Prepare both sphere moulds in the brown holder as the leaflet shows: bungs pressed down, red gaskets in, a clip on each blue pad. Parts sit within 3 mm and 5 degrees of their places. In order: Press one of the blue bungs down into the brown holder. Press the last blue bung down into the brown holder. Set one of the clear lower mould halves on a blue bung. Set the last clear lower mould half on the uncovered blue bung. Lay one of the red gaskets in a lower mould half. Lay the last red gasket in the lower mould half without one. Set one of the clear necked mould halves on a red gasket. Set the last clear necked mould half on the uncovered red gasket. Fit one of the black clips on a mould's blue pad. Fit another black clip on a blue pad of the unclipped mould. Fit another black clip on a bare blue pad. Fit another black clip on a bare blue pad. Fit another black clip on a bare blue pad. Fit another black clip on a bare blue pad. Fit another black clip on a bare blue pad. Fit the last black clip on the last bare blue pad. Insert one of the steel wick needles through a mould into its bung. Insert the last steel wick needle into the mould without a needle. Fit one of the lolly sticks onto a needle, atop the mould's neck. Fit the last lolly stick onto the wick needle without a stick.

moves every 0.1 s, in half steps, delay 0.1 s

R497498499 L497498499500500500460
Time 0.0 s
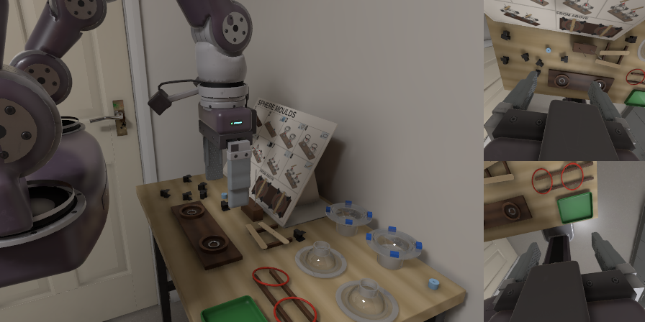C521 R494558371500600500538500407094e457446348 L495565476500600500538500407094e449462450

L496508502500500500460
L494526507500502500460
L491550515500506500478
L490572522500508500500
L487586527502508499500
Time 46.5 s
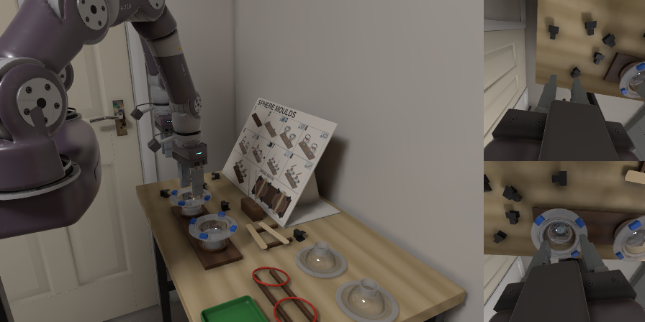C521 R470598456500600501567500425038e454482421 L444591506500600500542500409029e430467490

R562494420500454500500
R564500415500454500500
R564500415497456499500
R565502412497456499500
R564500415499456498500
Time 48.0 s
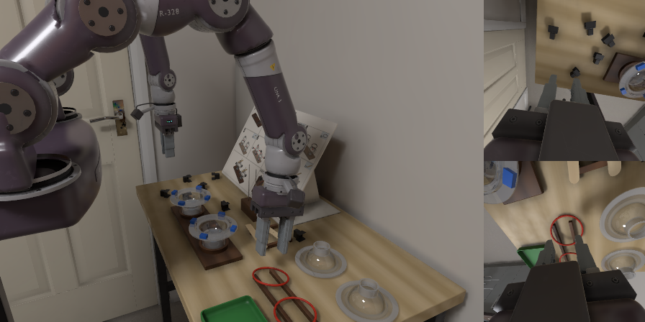C521 R516607396489598483592517536038e489489391 L444591506500600500542500409029e430467490

R499524498
R499508498
hold
hold
R498512496501500497497
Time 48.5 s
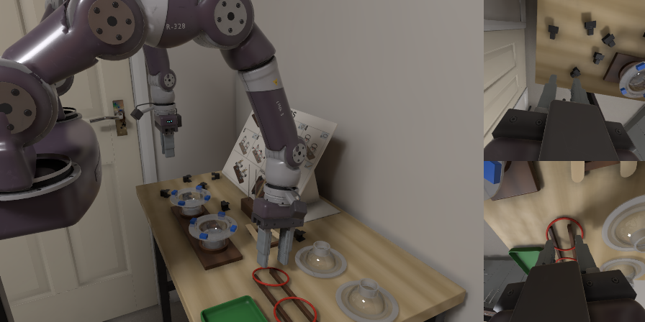C521 R516611396489597480590518539038e491495392 L444591506500600500542500409029e430467490

R496526495
R496530495499500498500
R495528493
R498518494
R498508494
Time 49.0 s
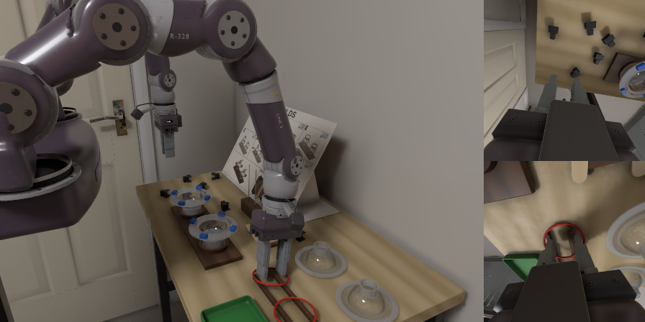C521 R515618395490597480590517539035e493500393 L444591506499600500542500409029e430467490

hold
R497500499500500500511
hold
hold
hold
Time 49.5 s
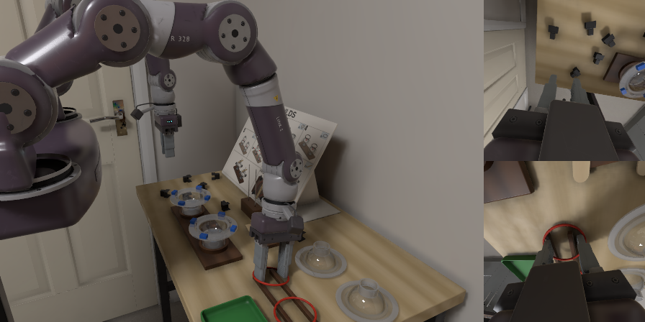C521 R515619395490597480590517539045e493501393 L444591506499600500542500409029e430467490

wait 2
R499492498
R500482500504500498500
R500472504512500493500
R500464504521500489500
R502452504526500489500
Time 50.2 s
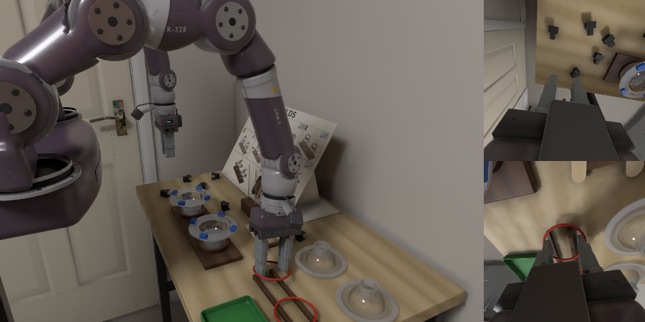C521 R515614396495599488591510540044e491494390 L444591506499600500542500409029e430467490

R500444504526500489500
R485442515517500493500
R468444527
R445458545
R428474561
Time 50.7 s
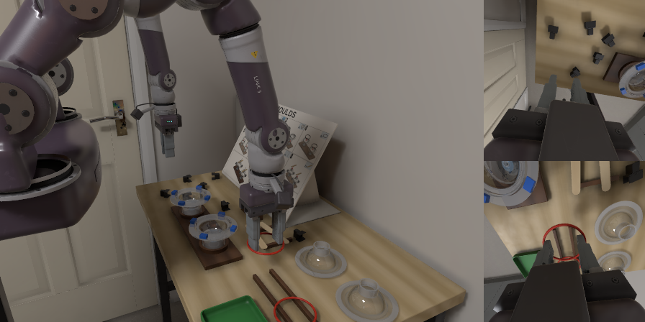C521 R511601400501600500591499541044e485481387 L444591506499600500542500409029e430467490

R419486564
R416490563501500502500
R421494561
R426498557
R443506541
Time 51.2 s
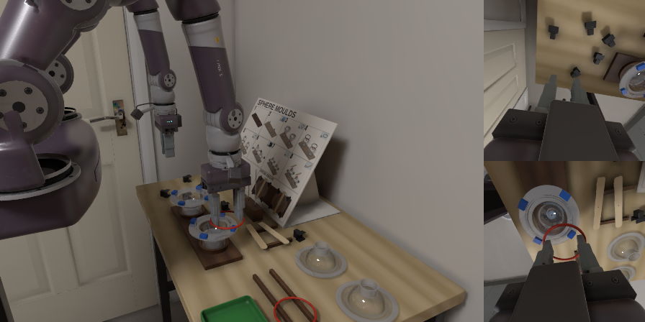C521 R491597417501600500591499541044e472475399 L444591506499600500542500409029e430467490

R463512526
R483510511
R494504502
hold
hold
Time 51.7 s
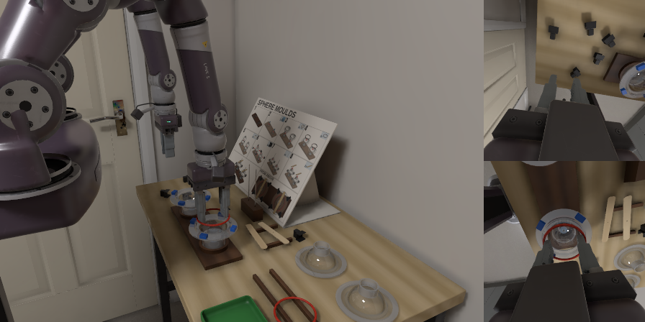C521 R484599423500600500591500541044e468476405 L444591506499600500542500409029e430467490

R497510497
R497520497
R497524497
R498522496
hold
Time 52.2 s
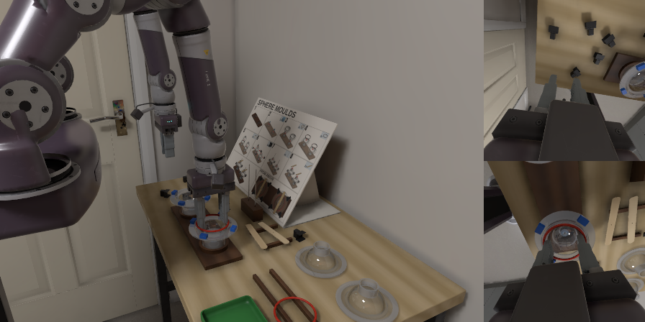C521 R484604422500600500591500541044e469479406 L444591506500600500542500409029e430467490

R498502496
hold
hold
R499500498500500500490
hold
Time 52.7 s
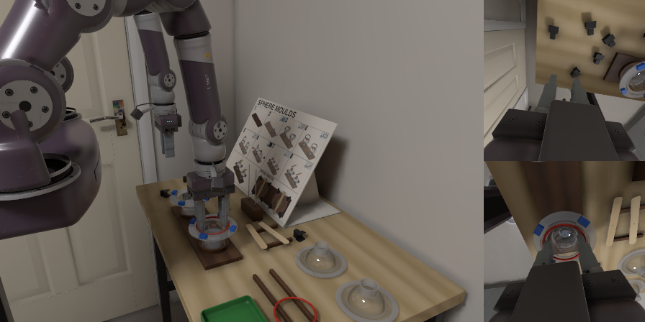C521 R484605422500600500591500541043e470481407 L444591506500600500542500409029e430467490

R499498498
hold
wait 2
R499480498
R500462496500504500500
R513464475500522500500
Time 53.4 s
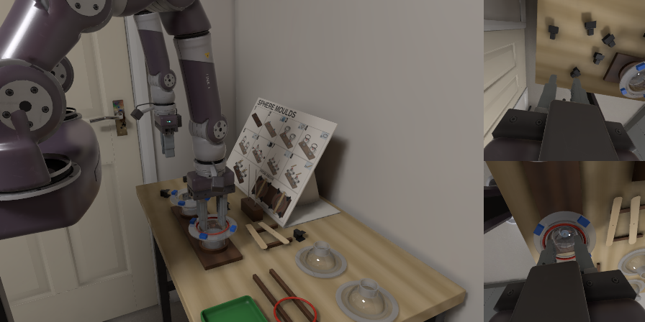C521 R484603422500600500591500541034e469480406 L444591506499600500542500409029e430467490

R532478452500542500500
R551492429500556500500e544492455 Le499500498
R560504416500560500500
R566512409500562500500
R566514409500562500500
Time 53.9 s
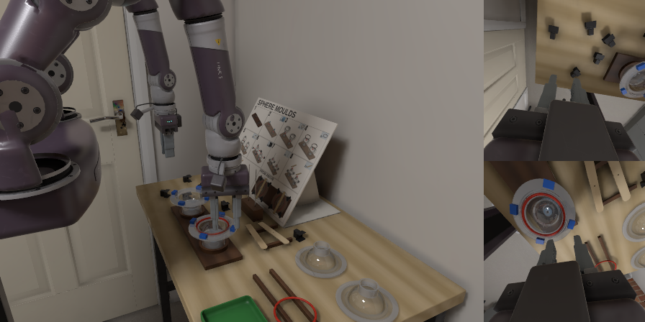C521 R494599409500600501600500503034e476475396 L444591506499600500542500409029e430467490

R565512408499562498500
R564510410497560499500
R564512410497560499500
R566514409497562499500
R562518415499560498500
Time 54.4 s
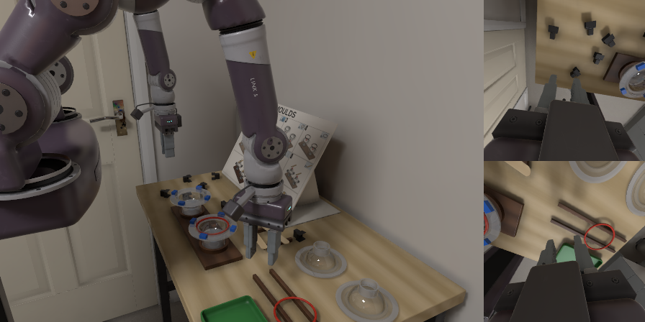C521 R511602385499600501586501449034e488480378 L444591506500600500542500409029e429467490

R551524429499552498500
R534532451497540499500
R517532473497526499500
R506520489
R501506497499504498500
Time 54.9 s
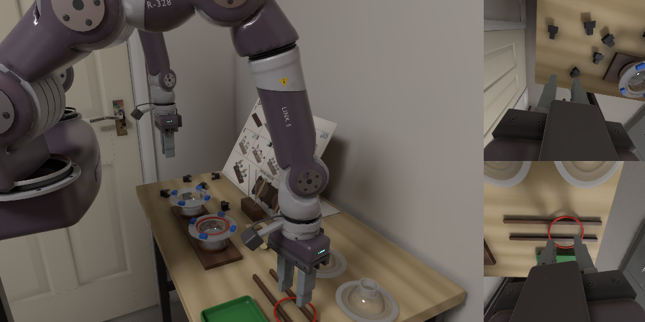C521 R523610370499600500557501418034e496489367 L444591506499600500542500409029e429467490

hold
hold
R497514499
R498530501
R498534501
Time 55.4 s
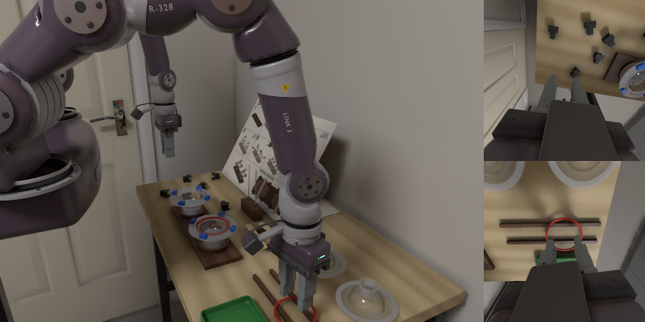C521 R523613370500600500556500417034e497492367 L444591506500600500542500409029e429467490

R498528501
R497518499
R497508499
hold
R499500498499500498512
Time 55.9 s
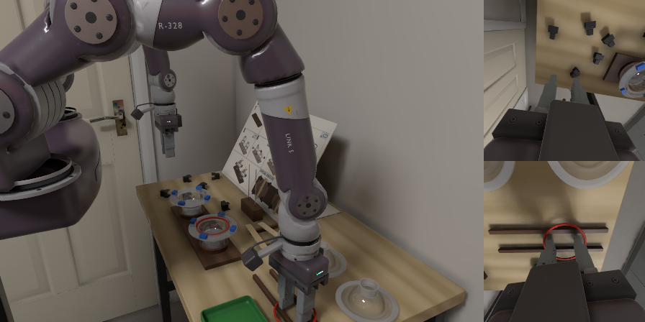C521 R523618370500600500556500417034e498496367 L444591506499600500542500409029e429467490

hold
hold
hold
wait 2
R498484501
R498468501
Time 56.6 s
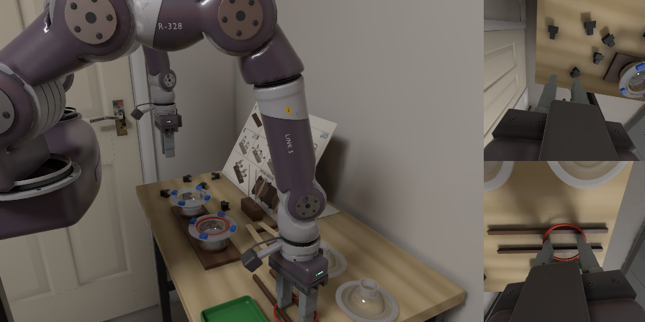C521 R523618370501600500556499417044e498495367 L444591506499600500542500409029e429467490

R493444505
R486428514
R471430540
R456446566
R446466583
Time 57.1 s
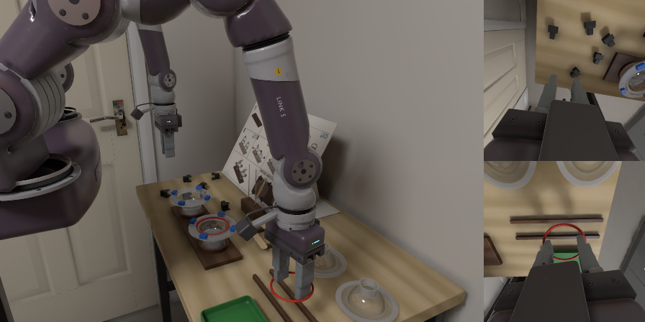C521 R519603376501600500556499417044e490480373 L444591506499600500542500409029e429467490

R440484590
R439494593
R441494592
R439494593
R439492593
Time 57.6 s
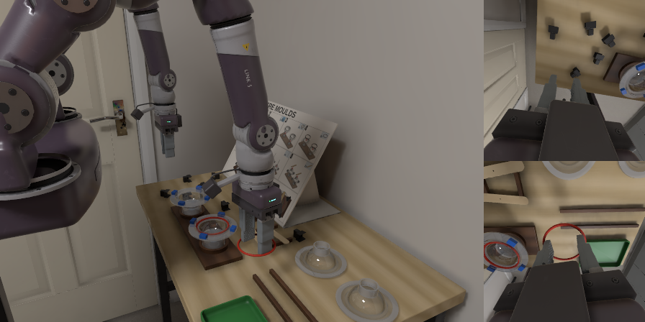C521 R504599400501600499556498417044e480477391 L444591506499600500542500409029e429467490

R439494593
R441496592
R441496592
R441494592
R438496591
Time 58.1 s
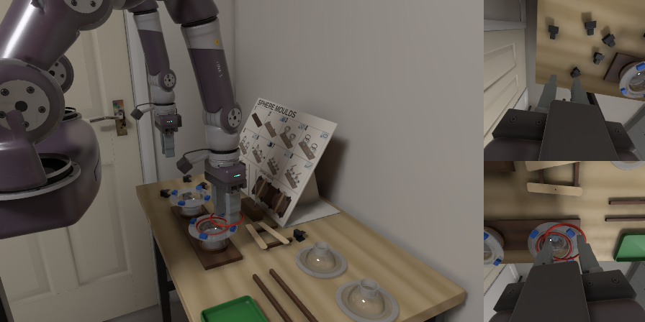C521 R490598422501600499556498417044e470476404 L444591506499600500542500409029e429467490

R438496591
R440494590
R441494592
R443496587
R449500580
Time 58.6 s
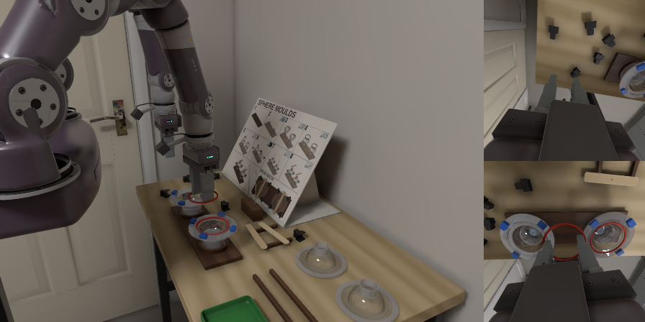C521 R474597449501600499556498417044e455480419 L444591506499600500542500409029e430467490

R460508560
R473514535
R487510516
hold
hold
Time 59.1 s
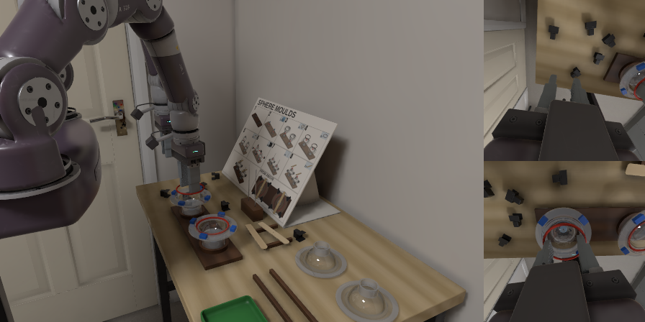C521 R466599461501600499556499417044e451485424 L444591506500600500542500409029e430467490

hold
R497510499
R497522499
R499524498
R498520496
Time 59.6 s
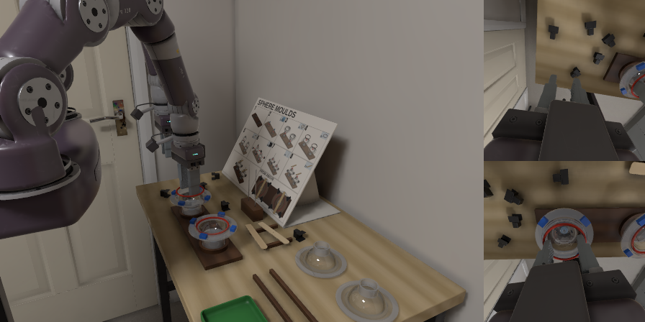C521 R466602461501600500556499417044e451486425 L444591506500600500542500409029e430467490

R498512496
hold
R498498496
R498498496500498500490
hold
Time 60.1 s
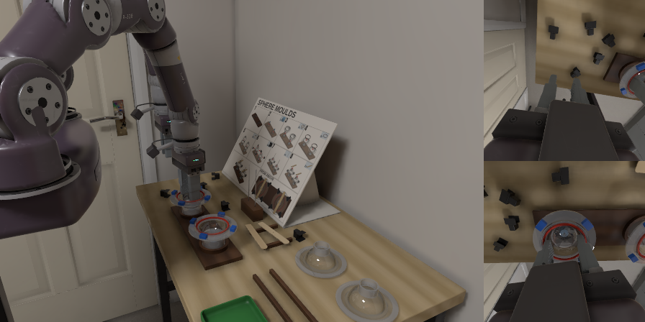C521 R466605461501600500556499417044e452489426 L444591506500600500542500409029e430467490

R499498498
hold
hold
hold
R499480498
R502462495500500500522
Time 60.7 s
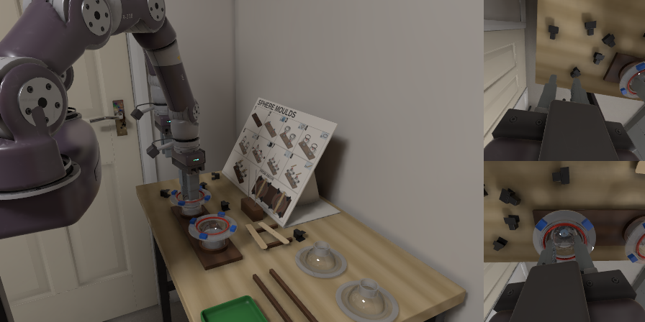C521 R466604461501600499557499418034e452489426 L444591506500600500542500409029e430467490

R524460479501502502500
R551474461
R574488449
R586498440502500499500
R590502436
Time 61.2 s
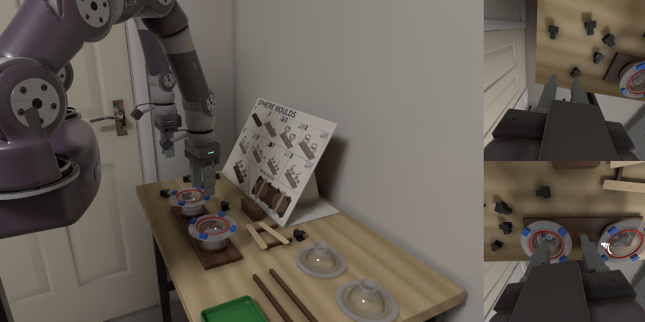C521 R481598451500600501556501417056e461482418 L444591506500600500542500409029e430467490

R590502434
R590502436
R590504436
R591504434
R593504433
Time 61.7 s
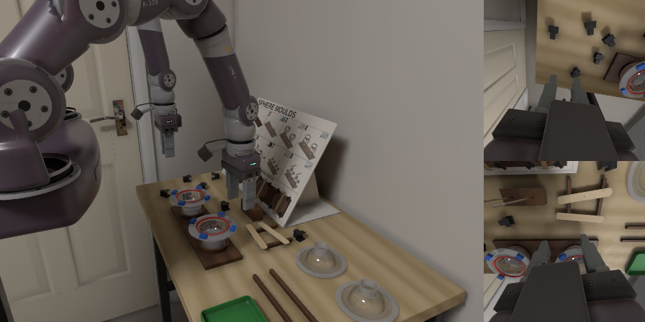C521 R503599436499600501556501417056e473484409 L444591506500600500542500409029e429467490

R593504433
R591504434
R592504435
R590506436
R587506440
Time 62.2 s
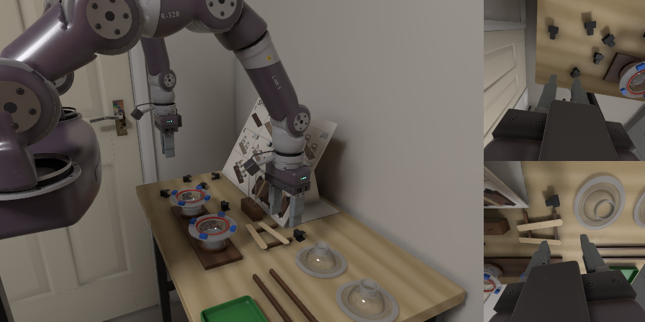C521 R527600419499600501556501417056e487489397 L444591506500600500542500409029e429467490

R580508443
R560514457
R536520472
R518514486
hold
